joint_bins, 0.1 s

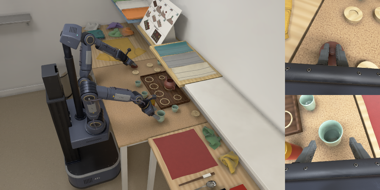R joints 11 -4 5 119 -38 25 23, 460 -317 878, 64 -9 -76, -14 -99 -1, 77. L joints -13 13 -32 113 -75 5 63, 532 377 833, 72 19 -67, 26 -97 0, 15. Torso joints 314. Base. Camera -40 -1308 1993, 28 70 -65, 94 -34 3

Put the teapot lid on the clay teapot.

128 128 128 128 128 128 128 185 134 126 136 127 137 131 118 26 128 128 128 128
